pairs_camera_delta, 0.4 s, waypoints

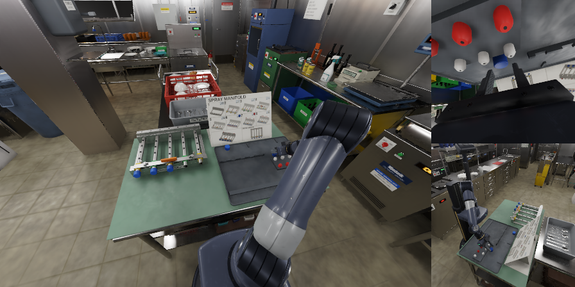R 358 44 839, -15 12 98, -97 16 -17, 42. Base. Camera 657, 0 -72 -69

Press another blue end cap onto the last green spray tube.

position x=+0 y=+15 z=+15 rotation rx=+0.0 ry=+0.0 rz=+0.0 | base forward=+0 left=+0 turn_left=+0.0
